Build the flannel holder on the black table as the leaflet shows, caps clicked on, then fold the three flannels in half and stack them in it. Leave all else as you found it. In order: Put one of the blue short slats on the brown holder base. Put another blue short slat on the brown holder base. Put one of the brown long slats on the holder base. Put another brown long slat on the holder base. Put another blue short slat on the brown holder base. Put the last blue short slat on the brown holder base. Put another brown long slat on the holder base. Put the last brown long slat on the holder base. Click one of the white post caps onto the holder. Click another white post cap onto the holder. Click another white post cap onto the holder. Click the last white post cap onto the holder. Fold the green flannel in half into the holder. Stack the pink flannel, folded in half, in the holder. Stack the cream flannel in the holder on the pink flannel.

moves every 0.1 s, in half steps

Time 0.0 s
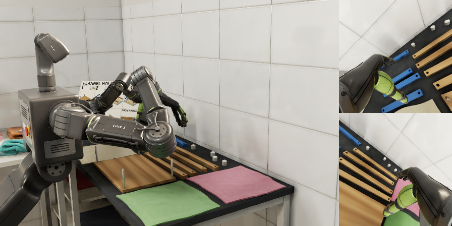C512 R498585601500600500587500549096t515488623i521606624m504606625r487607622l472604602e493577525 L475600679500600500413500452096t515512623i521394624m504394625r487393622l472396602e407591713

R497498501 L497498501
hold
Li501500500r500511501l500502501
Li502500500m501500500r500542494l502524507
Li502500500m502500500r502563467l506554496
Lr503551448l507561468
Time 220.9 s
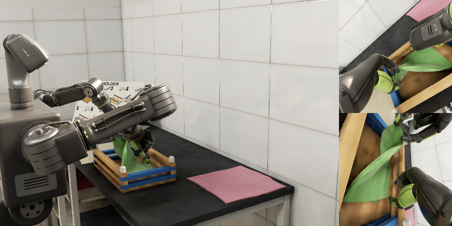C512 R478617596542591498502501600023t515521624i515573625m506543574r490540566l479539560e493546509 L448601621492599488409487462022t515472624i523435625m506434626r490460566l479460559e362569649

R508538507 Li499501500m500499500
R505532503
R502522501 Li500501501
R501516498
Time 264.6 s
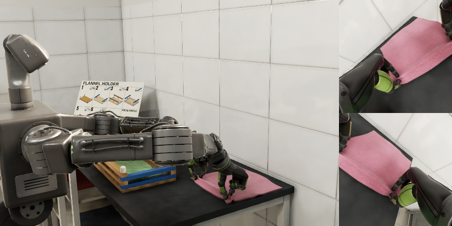C512 R548630539497600507584499554001t515530623i517548623m506544568r490540560l479539555e502560454 L526630581504600494407502462000t515468623i517449623m506456564r491459557l479459552e435587615

R500500500t502520494i503484493m500500497r500501497l500501498 Lt502481493i503516493
R498494499m500500497l500501498 L499496502r500498499
R500488500t502521493i503484492m500500497l500501498 L499490502t502480493i503516493
R500484500t502522493i503482492m500501498r499501498 L497484501
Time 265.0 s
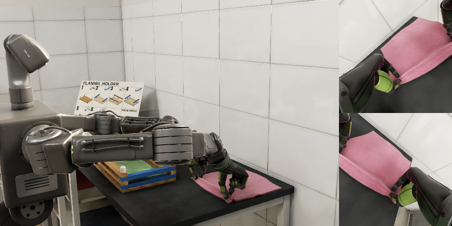C512 R549629539497600506584499554000t515531624i518547624m506544565r490541558l479541552e502560454 L527629582504600494407501462000t515467623i517450623m506455563r490458556l478459551e435586615

R499476502m500501498l500501499 L499476502t502479493i503517493r499499499
R499472502i503481491r500501499 L501472503i503517492
R501470503t502524492i503481490r500502499 L501470503t502478492i503518492
R503468502t502525492i503481490 L502468504t502477492
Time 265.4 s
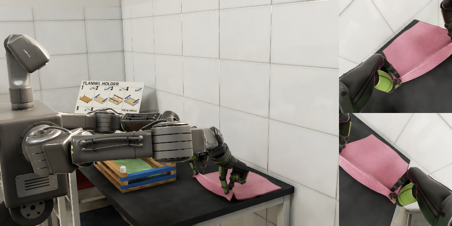C512 R549624539497600507584499554000t515530624i518546624m506545563r490542556l478542551e501558454 L527624582504600494407501462000t516468624i518451624m506455563r490457556l478458551e436584615

R502472504t502526491i504480489 L502472504i503518491e507482497
Lt502476491i503518491e503488499
Lt502475491i503519491
hold
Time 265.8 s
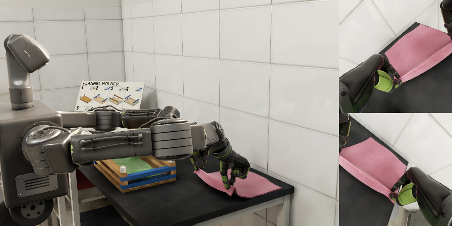C512 R550621540497600507584499554000t515530624i517546624m506545563r490543556l478542551e501556454 L528621582504600494407501462000t515468624i517452624m506455563r490457556l478458551e436581615

hold
Li504519491
R497494501 L497494501
R501484503 L501486503t503473491
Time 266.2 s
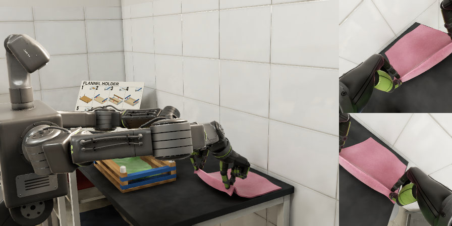C512 R550620540497600506584499554000t515530624i517546624m506545563r490543556l478542551e501556454 L528620582504600494407501462000t515469625i517453624m506455563r490457556l478458551e436581615

R507474504 L507474504i504519490
R508468507 L509468505
R508466507 L508466507t503473490i504520490
R508464507 L508464507
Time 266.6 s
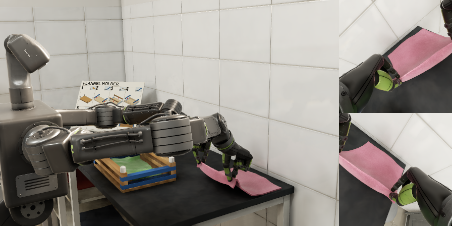C512 R552614541497600507584499554000t515530624i517546624m506545563r490543556l478542551e501554455 L530614584504600494408501462000t515468625i517452625m506455563r490457556l478458551e437578614

R508462507 L506462506
R508456507 L508458507t503473490
R508454507e498480511 L508456507
R506454506e499478513 L506456506
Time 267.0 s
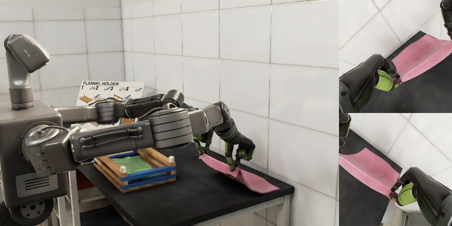C512 R554605542497600507584499554000t515530624i517546624m506545563r490543556l478542551e501551457 L532605585504600494407501462000t515468625i517452625m506455563r490457556l478458551e439574612

R506452506 L506452506
R507448504 L506450506
R508446507 L506448506
R506446509 L506444509
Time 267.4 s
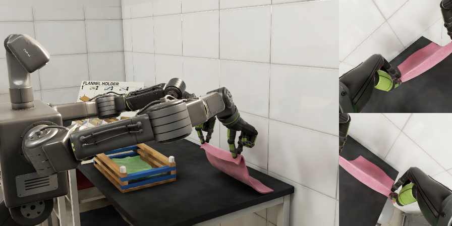C512 R556594544497600507584499554000t515530624i517546624m506545563r490543556l478542551e500547459 L534595586504600494407501462000t515468625i517452625m506455563r490457556l478458551e441568610

R505444510 L504442512
R504442509 L503442511e503460488
R499440509 L501444510
R497442510 L497442510
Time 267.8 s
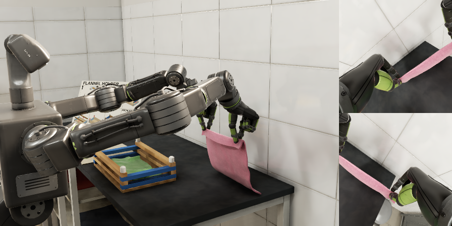C512 R557582546497600507584499554000t515530624i517546624m506545563r490543556l478542551e500543463 L535583588504600494407501462000t515468625i517452625m506455563r490457556l478458551e441560607

R491442511 L491442511
R484440518 L484442518
R477440526 L477440526
R472442535 L470442534
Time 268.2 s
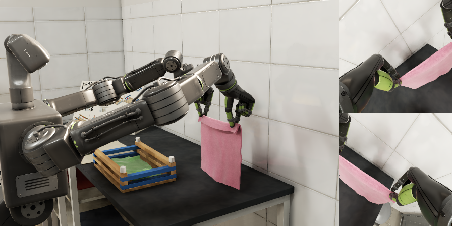C512 R554570550497600507584499554000t515530624i517546624m506545563r490543556l478542551e498538467 L532571592504600494407501462000t515468625i517452625m506455563r490457556l478458551e440553608

R467446539 L467446539
R464454541e488470535 L465456542
R463464543 L463464543
R461472545 L461472545
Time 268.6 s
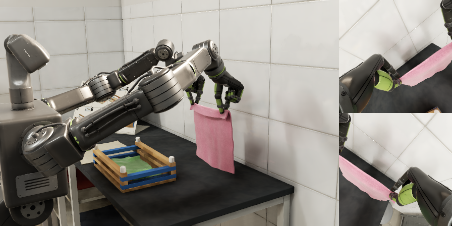C512 R547561559497600506584499554000t515530624i517546624m506545563r490543556l478542551e496532474 L525562601504600494407502462000t515468625i517452625m506455563r490457556l478458551e436550614

R459478548 L460476546
R458482550 L457482549e469496540
R455484552 L452484553e464498544
R451486554 L451486554e463502543
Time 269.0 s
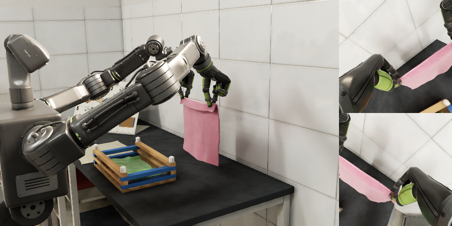C512 R538558570497600506584499554000t515530624i517546624m506545563r490543556l478542551e494528481 L516558612504600494408502462000t515468625i517452625m506455563r490457556l478458551e428549623

R450488556 L449488553
R451490554 L450490552
R450490552 L449490549
R449490546 L448492548
